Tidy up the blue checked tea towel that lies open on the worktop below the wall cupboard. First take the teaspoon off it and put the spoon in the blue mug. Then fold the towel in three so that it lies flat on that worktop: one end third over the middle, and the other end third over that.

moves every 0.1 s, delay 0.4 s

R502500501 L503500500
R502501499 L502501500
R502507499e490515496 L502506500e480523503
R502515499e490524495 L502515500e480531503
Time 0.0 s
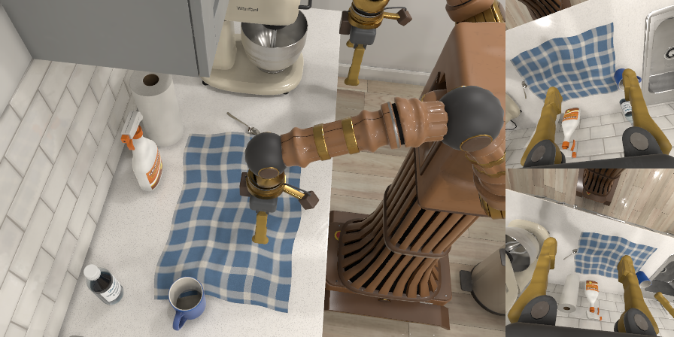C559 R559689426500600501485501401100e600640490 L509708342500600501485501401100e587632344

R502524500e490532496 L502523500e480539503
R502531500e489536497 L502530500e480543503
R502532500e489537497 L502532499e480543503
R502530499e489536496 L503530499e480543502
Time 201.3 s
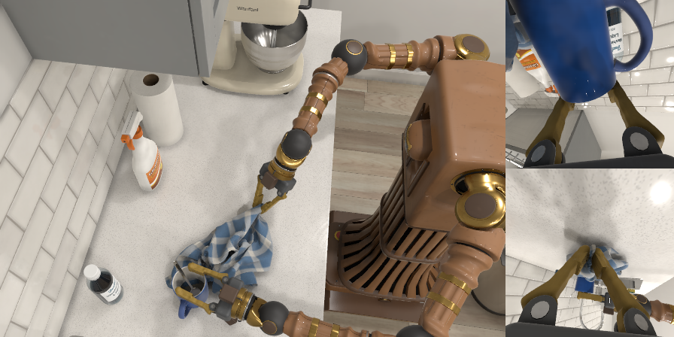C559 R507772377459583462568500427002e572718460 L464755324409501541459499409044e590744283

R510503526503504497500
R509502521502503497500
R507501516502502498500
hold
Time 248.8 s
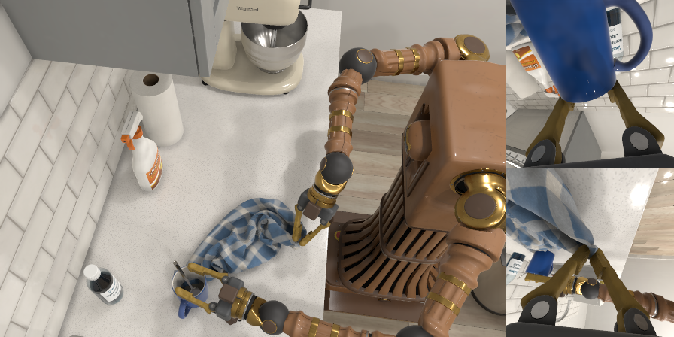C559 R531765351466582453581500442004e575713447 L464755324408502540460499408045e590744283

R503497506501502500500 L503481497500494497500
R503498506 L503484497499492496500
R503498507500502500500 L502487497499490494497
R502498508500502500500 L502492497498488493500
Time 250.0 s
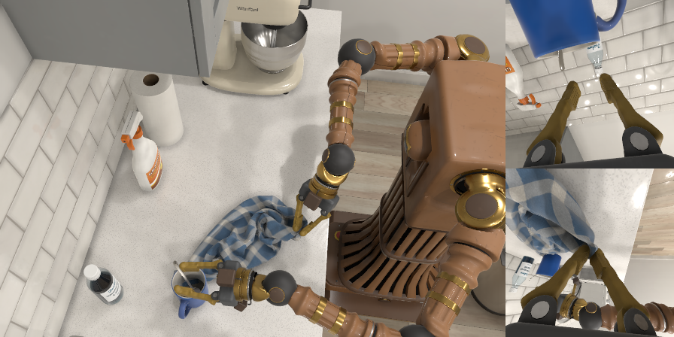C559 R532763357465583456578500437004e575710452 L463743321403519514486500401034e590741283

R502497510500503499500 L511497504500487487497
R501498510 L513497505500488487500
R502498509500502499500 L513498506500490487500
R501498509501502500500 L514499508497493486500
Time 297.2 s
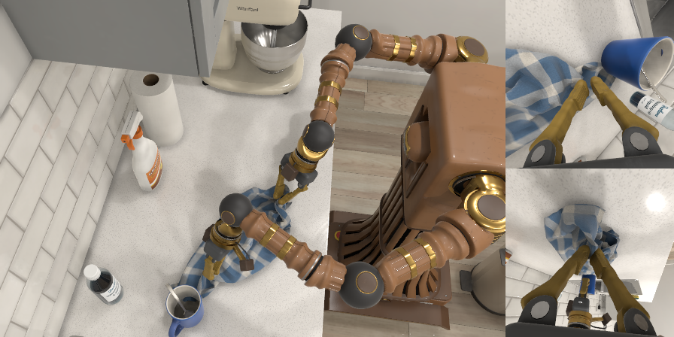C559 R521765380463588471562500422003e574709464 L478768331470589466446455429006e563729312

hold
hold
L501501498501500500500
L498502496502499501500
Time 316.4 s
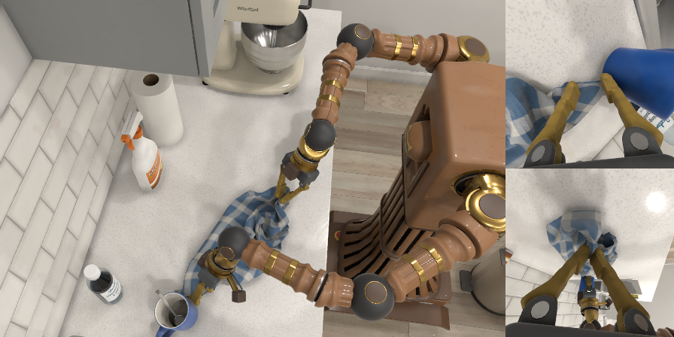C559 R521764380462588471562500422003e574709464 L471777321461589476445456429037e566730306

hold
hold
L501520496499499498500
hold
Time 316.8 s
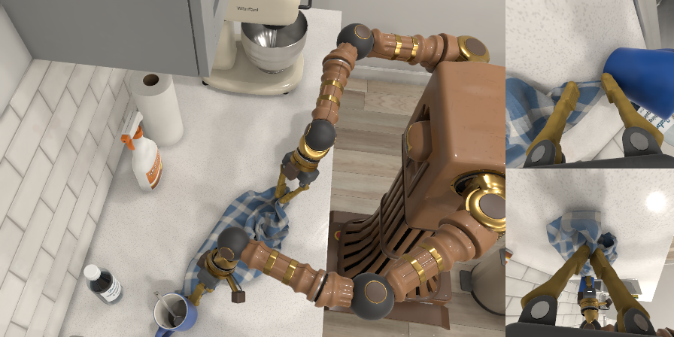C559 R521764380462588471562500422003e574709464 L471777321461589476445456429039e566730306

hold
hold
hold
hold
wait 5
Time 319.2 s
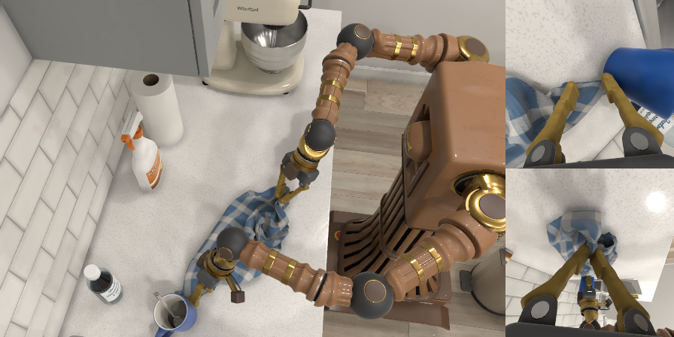C559 R521764380462588471562500422003e574709464 L471777321462589476445457429039e566730306

L500521495504501495500
L501523497505501493506
L501523497505501493500
L502523497505501493500
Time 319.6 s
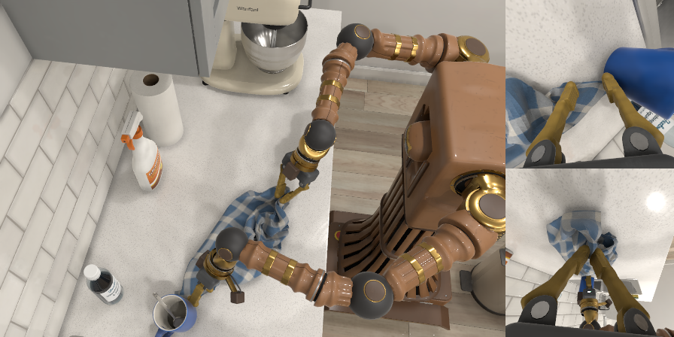C559 R521764380462588471562500422003e574709464 L471777321462589476444458428043e566730306

L502523497505501493500
L503523497505501493500
L503523498505502494500
L504523499504502494500
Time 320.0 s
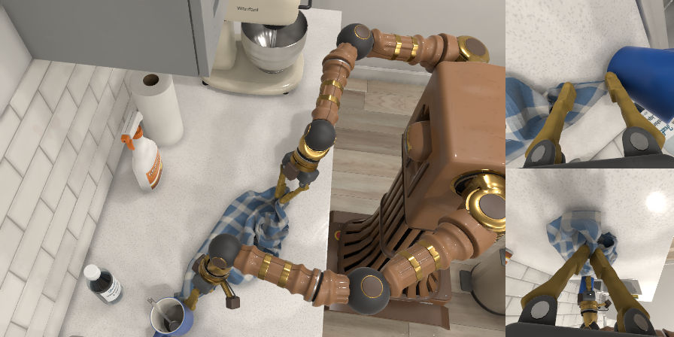C559 R521764380462588471562500422003e574709464 L470777320468593483441466426050e564729309

hold
hold
L506521500
L506521500498500500500
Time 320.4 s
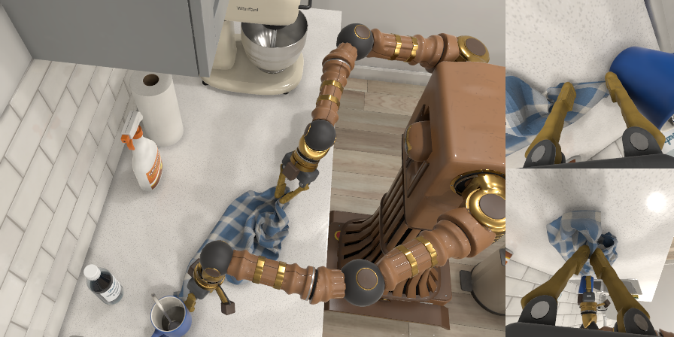C559 R521764380462588471562500422003e574709464 L470778320474596491438476425051e562729313

hold
hold
hold
hold
hold
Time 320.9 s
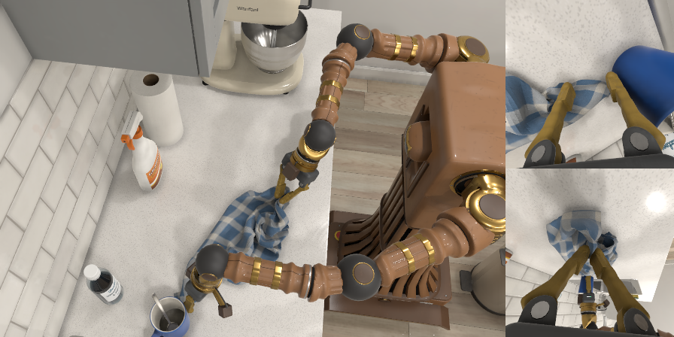C559 R521764380463588471562500422003e574709464 L469778319477597494437480425053e561729316

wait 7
L506516501498500500503
L507511502498500500495
L507506503
L506500502
L506499502
L506498502500500502500
L506497502502500503500
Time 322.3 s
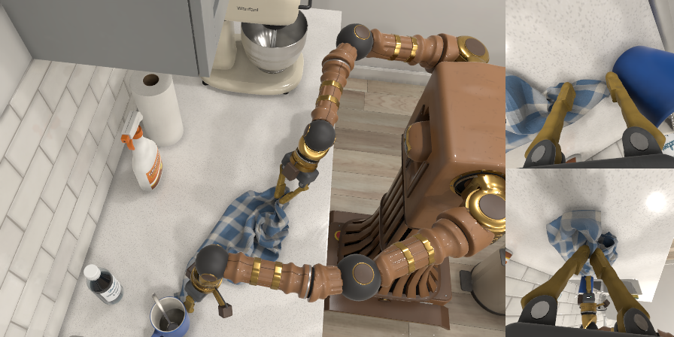C559 R521764380463588471562500422003e574709464 L470778320477597494437481425048e561728315

L506497502503499503500
L506496503504499503500
L505495504505499503500
L505494504506499503500
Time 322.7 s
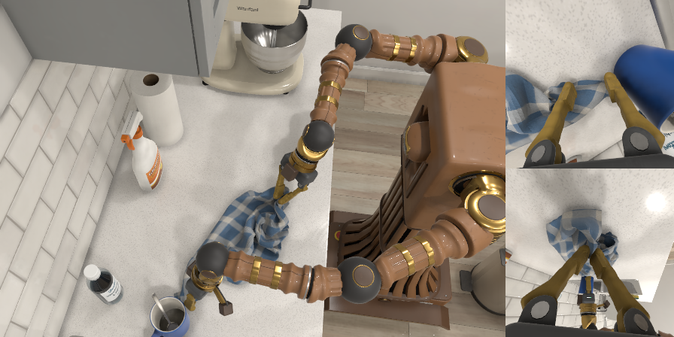C559 R521764380463588471562500422003e574709464 L470778320477597492437479425048e561728314

L504494504507499504503
L504494504507499504503
L504494504507499504497
L503495504507499504500
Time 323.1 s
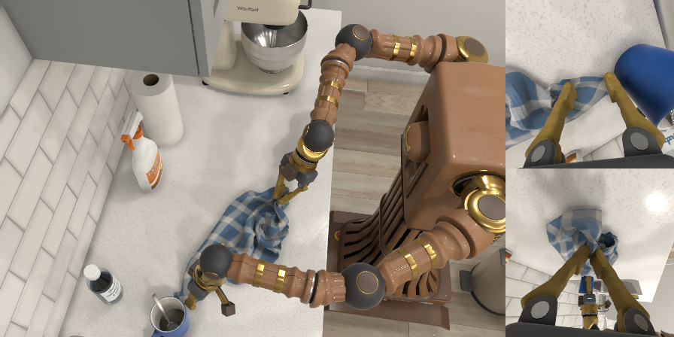C559 R521764380463588471562500422003e574708464 L470777321474597496438480424048e563728311

L503495504507499504500
L502495503508499503500
L502494504508499504500
L502495503508499504500e491508514
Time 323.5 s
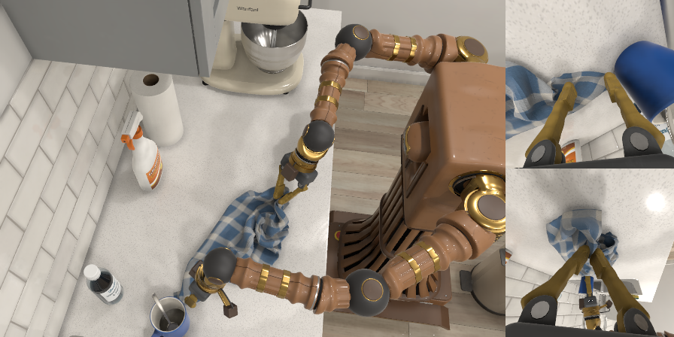C559 R521764380463588471562500422003e574708464 L470775322470595503440484422046e565729308

L502495503507499504500
L501496503507499504500
L501497504507499504500
L500498504507499504500
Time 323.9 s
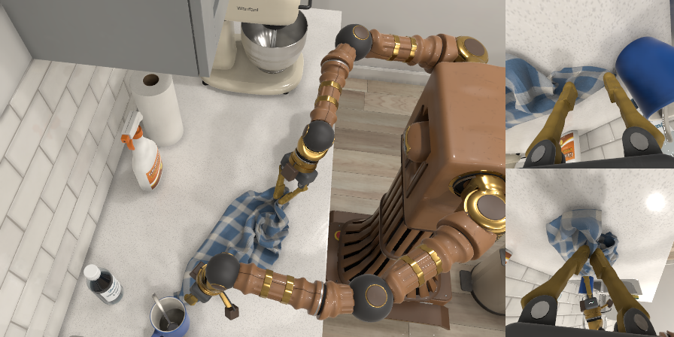C559 R521765380463588471562500422003e574708464 L470774323466594511442488420046e566729305

L500498503507499504503
L500500503507499504503
L500503503507499504497
L500506503508499504500
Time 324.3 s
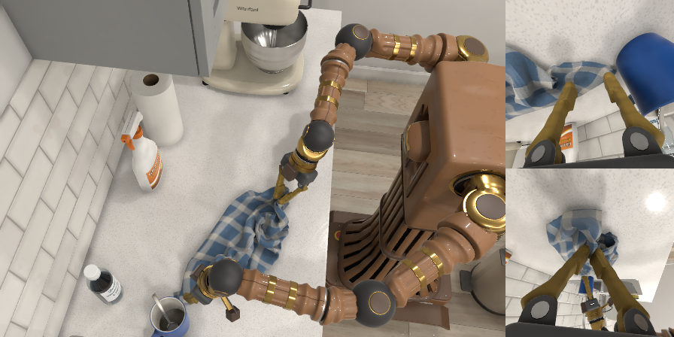C559 R521765380463588471562500422003e574708464 L469773324462591518443492418046e568731303

L500508502507499503500
L500510502505500502500
L501512502
L502512502
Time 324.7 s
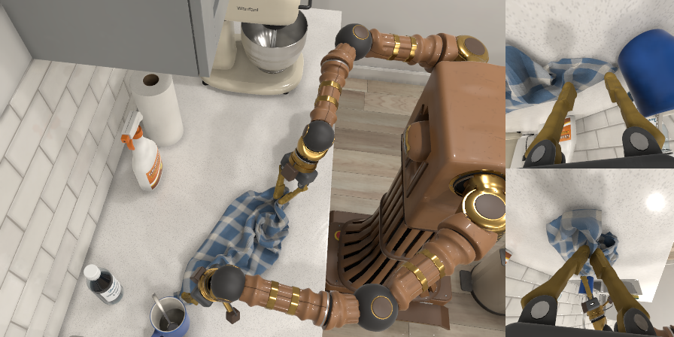C559 R521765380463588471562500422003e574708464 L468773325458588524444496417048e569733302

L503511502501500501500
L503509501
L503506501500500501494
L504506501
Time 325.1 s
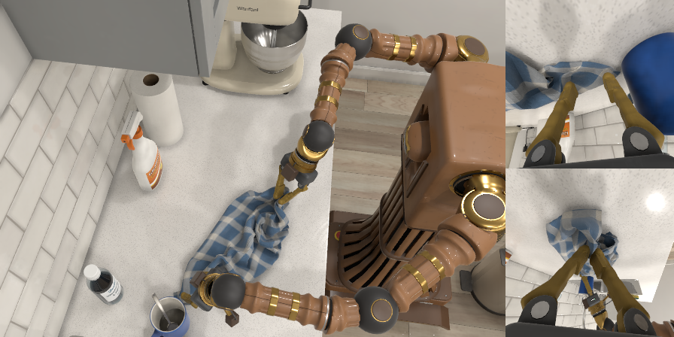C559 R521765380463588471562500422003e574708464 L467777325456585529444500417044e570735301

L504506500500500499490
L505506499
L505505499500500499496
L506506498
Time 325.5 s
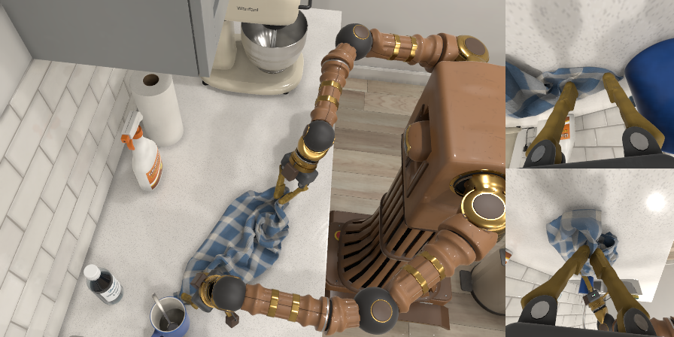C559 R521764380463588471562500422003e574708464 L466779326455584530444500417043e570737301

L505505499500500499495
L506505498
L505505498500499499495
L506505498
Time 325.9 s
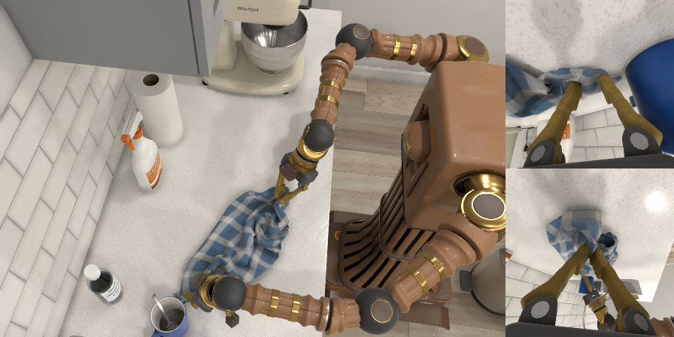C559 R521764380463588471562500422003e574708464 L467779326455584530444500417029e570737301

L505505499500500499495
L505505499
L505504499500500499496
hold
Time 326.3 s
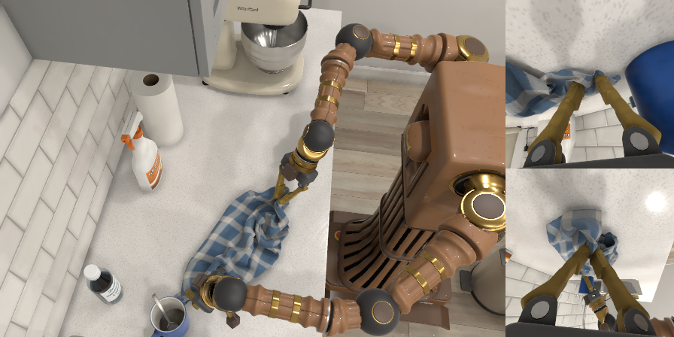C559 R521765380463588471562500422003e574708464 L467779325455584530444500417019e571737300

L505504499500500499497
hold
L505503500500500500495
L506503500
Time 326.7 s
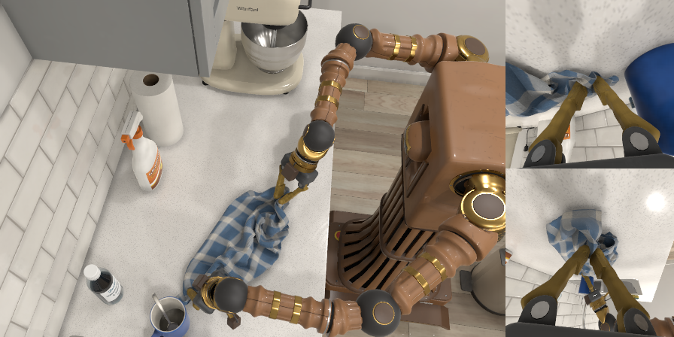C559 R521764380463588471562500422003e574708464 L467779325455584530444500417010e571737300

hold
L505503499
hold
L504502499
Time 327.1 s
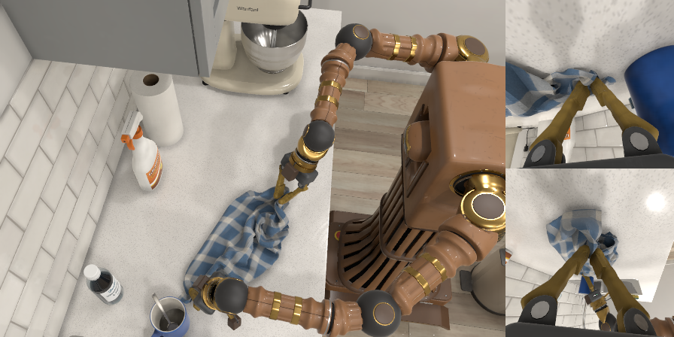C559 R521764380463588471562500422003e574708464 L468780325455584530444500417002e571737299

hold
hold
hold
hold
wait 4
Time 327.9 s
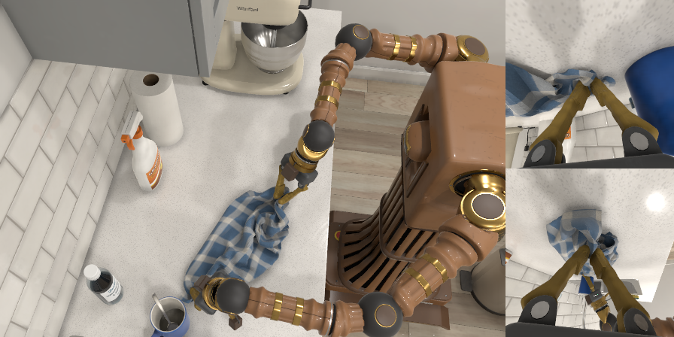C559 R521765380463588471562500422003e574708464 L468780325455584530444500417002e572737299

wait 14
R502497502500500501500 L505499500
R503495504 L506495501
R504491508499501502500 L507489501
R505488511498501502500 L507482502e487498515
R506485515498501503500 L508475503
R507483517498501503500 L510471505
R508480520498501503500 L512467506
R508477523497502503500 L515464507501500502500
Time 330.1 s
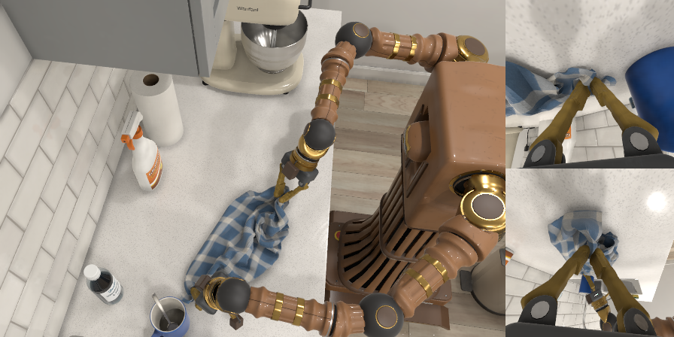C559 R521763381462588471562501422003e574707465 L469779325456584530444500417002e572736298

R509475526497502504500 L518463508502501503500
R509474527497502504500 L521463509503501503500
R509474527497502504500 L523463510503501504500e501494498
R509474526497502504500 L525463510503501504500e502497498
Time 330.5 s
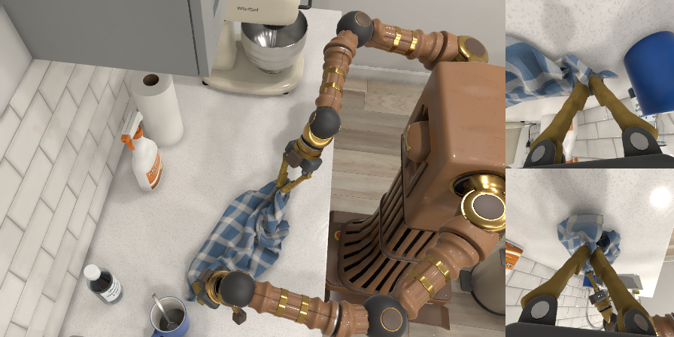C559 R522758386458585469561501421003e575704472 L471770326455584530445500417002e573734296

R509474526497501504500 L527464510503502504500
R510473526498501504500 L528465510503502504500
R510474526498502503500 L529466509503502504500
R510474525498502503500 L530467509503501504500
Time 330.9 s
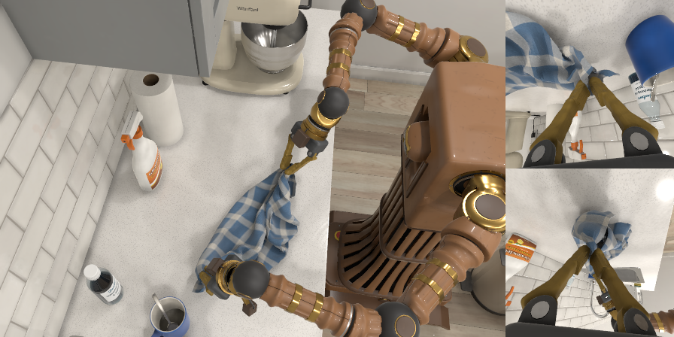C559 R525750395454582467559501419003e579699483 L477758329453582532444500417002e578730291

R509475525497502504500 L530467509503501503500
R509475525497501504500 L530467510503501503500
R509475526497501504500 L529467510503502503500
R510474526498501503500 L529467509503502504500
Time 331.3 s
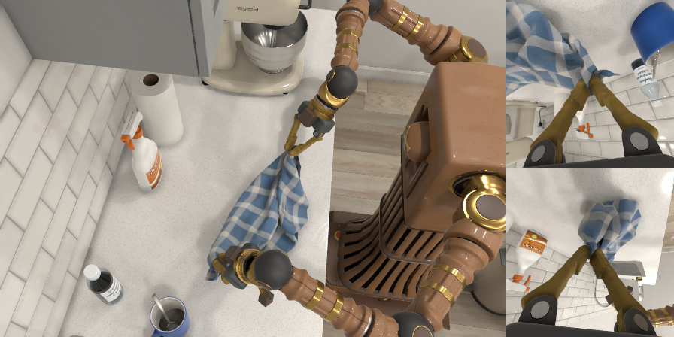C559 R527742404449579465558501418003e583696493 L485747332449579535443500418002e583728286

R510474525498502503500 L530468509503502503500e500497500
R510473525498502503500e511504521 L531468508503502503500e499498501
R511472524498502504500 L531468509503502503500
R510471525498501504500 L530468510503502503500
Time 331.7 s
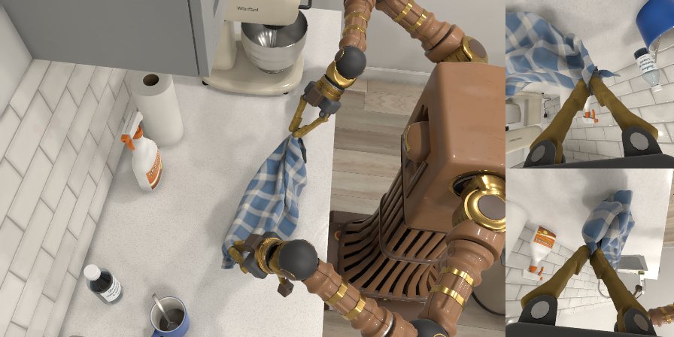C559 R530733412445575463556501417003e589693502 L494736335446575538442500419002e589726282

R511471524498501504500 L531468510503501503500
R511471524498501503500 L532468509503501503500
R511471522497501503500 L531469509503501503500
R510470521497501503500 L530469508502502503500
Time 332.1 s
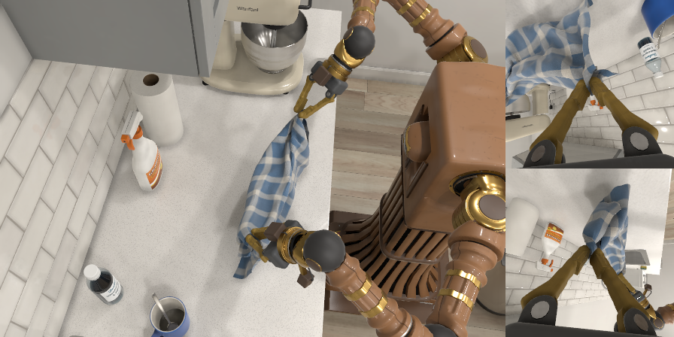C559 R532725420442572462555501416003e595692510 L504726338444572542440500420002e593724279

R509473519498501503500 L528471508502502503500
R508476517498501503500 L525475507502502503500
R508479515499501503500 L522479506502501503500
R508483512499501502500 L519482505502501502500
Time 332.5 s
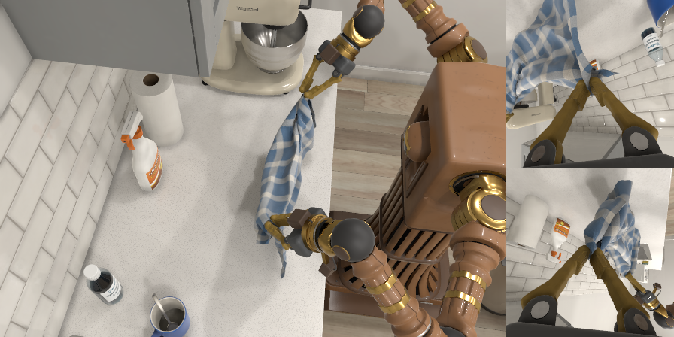C559 R535715429438569461554501416003e601691517 L514716341442569544440500420002e597722278

R507486510499501502500 L515485503
R506489507 L512488502501501501500
R504493505
R503496502
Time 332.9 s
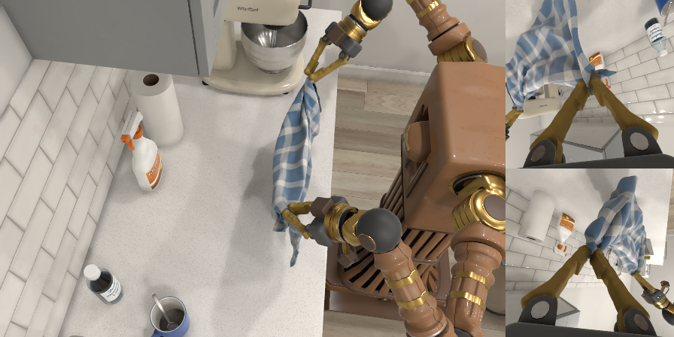C559 R538707435436565460553500415003e607690522 L522707344441566547438500421002e599720277

hold
hold
hold
hold
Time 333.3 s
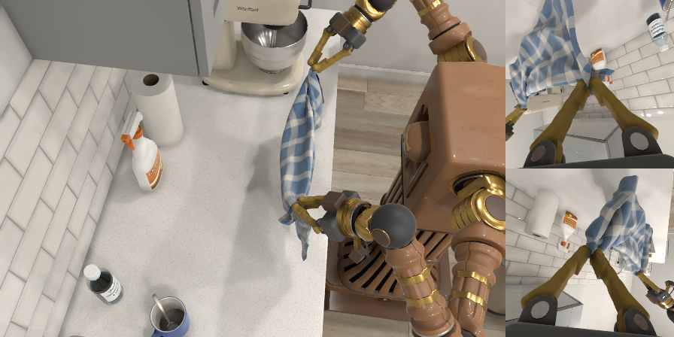C559 R539704438434564460552501415003e610690524 L526703345440564548438500422002e599719276

hold
R504498500
R505497500
hold
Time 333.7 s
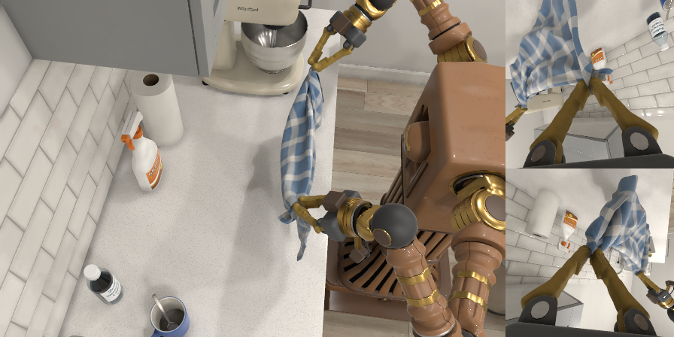C559 R539703438434564460552501415003e610690524 L526703345440564548437500422002e599719276

hold
hold
R502499500
hold
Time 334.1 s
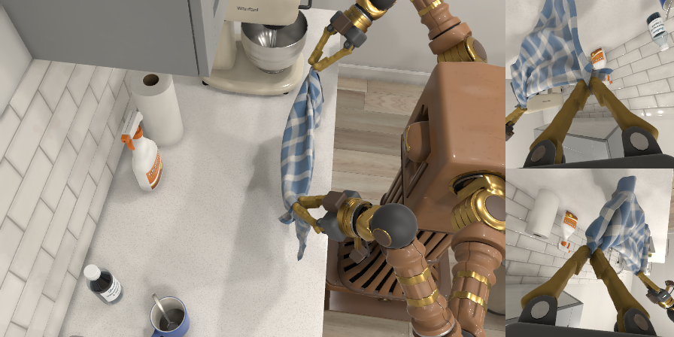C559 R540703438434564460552501415003e610690524 L526703345440564548437500422002e599719276

hold
hold
hold
hold
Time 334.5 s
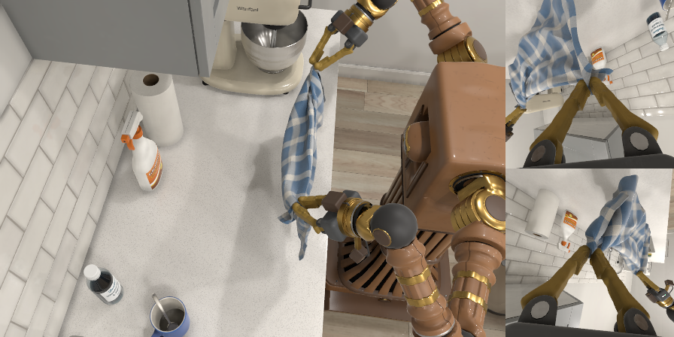C559 R540703438434564460552501415003e610690524 L526703345440564548437500422002e599719276

hold
hold
hold
hold
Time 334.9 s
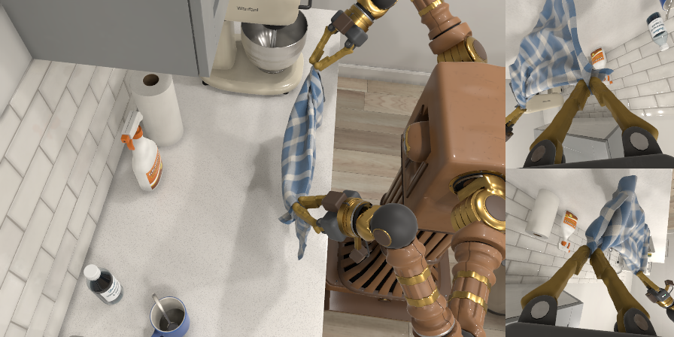C559 R540703438434564460552501415003e610690524 L526703345440564548437500422002e599719276

hold
hold
hold
hold
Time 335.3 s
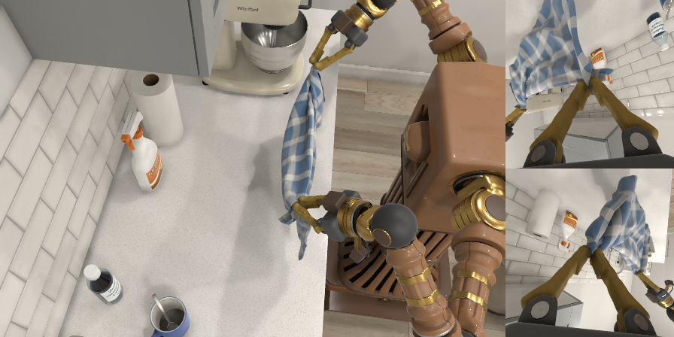C559 R540703438434564460552501415003e610690524 L526703345440564548437500422002e599719276

hold
hold
hold
hold
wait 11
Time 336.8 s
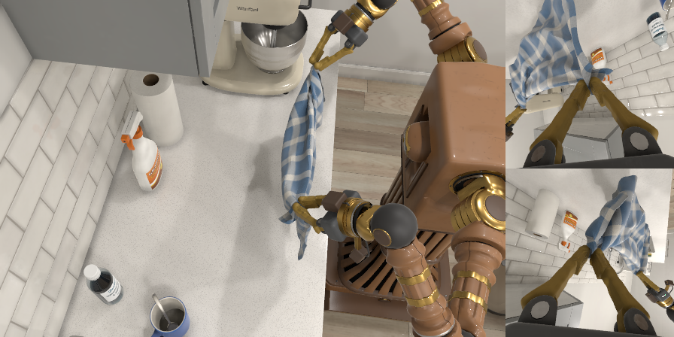C559 R540703438434564460552501415003e610690524 L526703345440564548437500422002e599719276

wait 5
R502503499 L502502499500499500500
R501508499500501499500 L502507499500499499500
R501514498501501498500 L501514498499498498500
R501519498501502498500 L500519497498497497500
R500525497502502497500 L498525496497497497500
R499530497502503496500e483513495 L497529496497496496500
R497535497503503496500e481515493 L493534495497496496500
R494538497503503495500 L490536495497495495500
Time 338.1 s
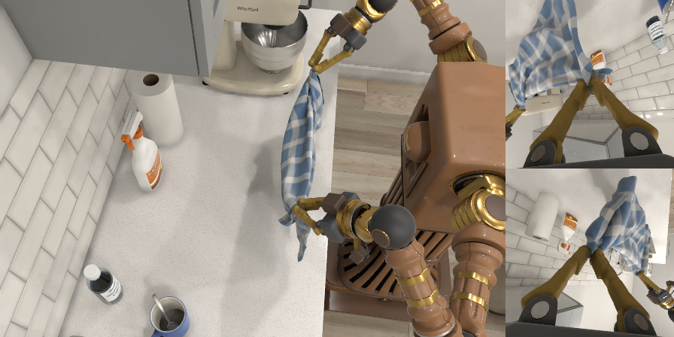C559 R540706438435565461551500414003e610690524 L526706344440565547439500421002e600719276

R490538499503503495500 L486537496497495495500
R486537500502504495500 L483536497498495496500
R483535501502504496500 L479535498498495496500
R480534501502504496500 L476533499498495496500
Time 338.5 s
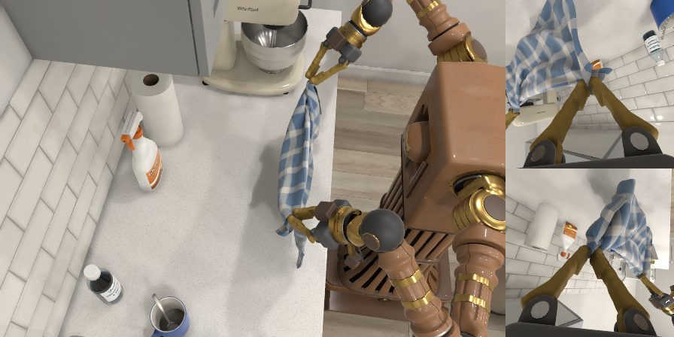C559 R539716437436569465549501413003e607692523 L523716343441569542442500418002e602721275

R478533501502504496500 L473531500497495496500
R476532501502504496500 L472530502497495496500
R474531502502504496500 L470530502497495497500
R473531503502503496500 L469530502498495497500
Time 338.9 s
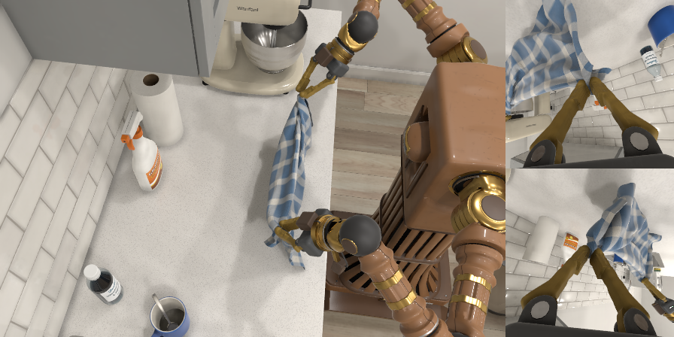C559 R534729437439573469545500411003e603695521 L517729342443574536447501415002e601723275

R472530504502503496500 L469529503498495497500
R471530504502503496500e476522483 L469529503498495497500
R471529504502504497500 L469528503498495497500e465510525
R471530504502504497500 L469529502499495497500
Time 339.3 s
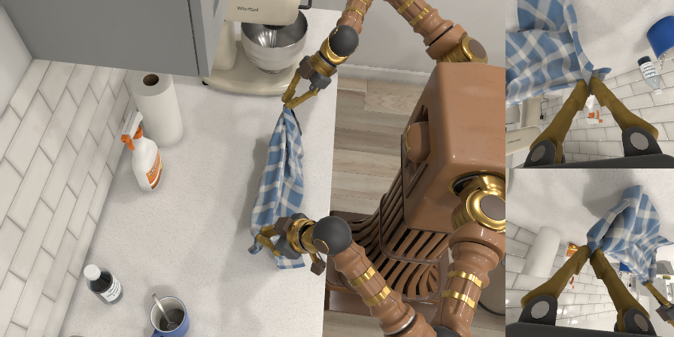C559 R525740438441577474541500409003e597699518 L507739343445577531452501413002e595724279

R471530504501504497500 L470529502499495498500
R471529503501503497500 L471530502499495498500
R472529503501503498500 L472530501499495498500
R473529503501503498500 L474530501499495498500
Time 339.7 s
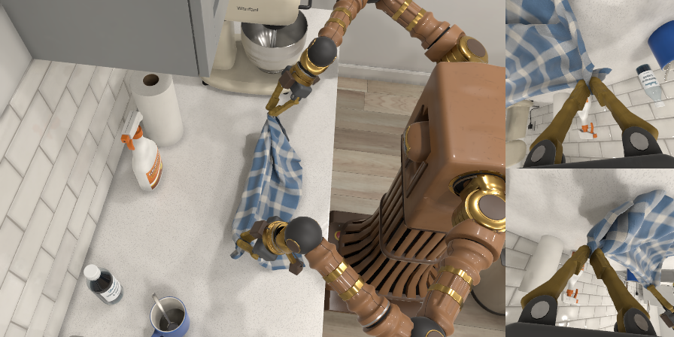C559 R515750439444580478538500407003e592703514 L496749344447580526456500410002e587726283

R475527503501503498500 L475529501499495498500
R477524503501503498500 L478527502499495498500e472513531
R481521502501503498500 L481522502499496498500
R484517502 L485519501499497499500
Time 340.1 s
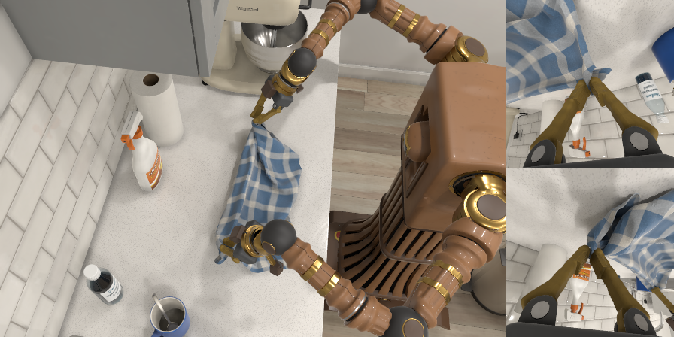C559 R504760440446582481534500406003e586708509 L486759344448582523461501408002e580728289

R488514501501502499500 L489514501499497499500
R492510500500501499522 L492510501499498500523
R495505500500501500500 L494505501
R497501500500501500538 L496502501500499500539
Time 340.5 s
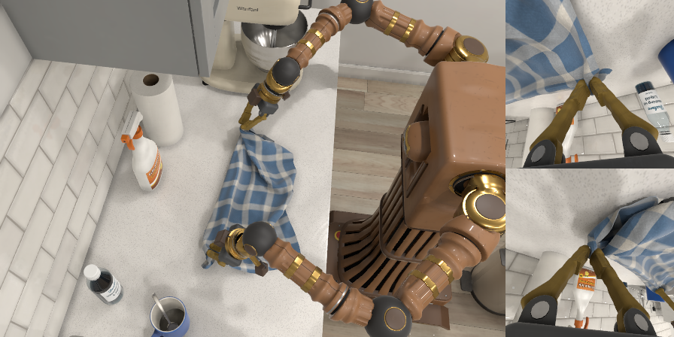C559 R496768441448584483531500405003e582713504 L478768345450584519466501406002e574731295

R498497499 L497498501
R499495499500500500506 L498495501500500500507
R500490499 L499490500
R502487500 L501486499
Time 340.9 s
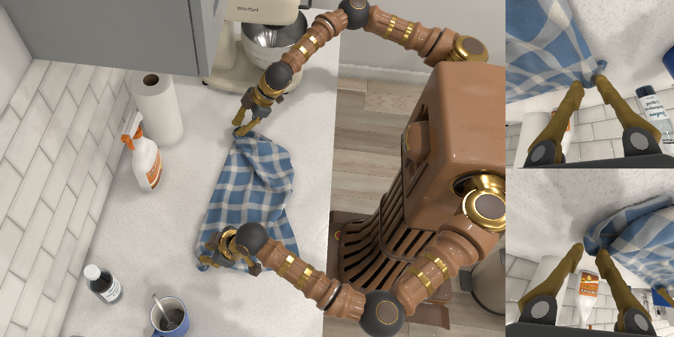C559 R493772442449585484530500405032e580715500 L474772345450585517468500405031e572732298

R502488500 L502487499
hold
hold
L502498500
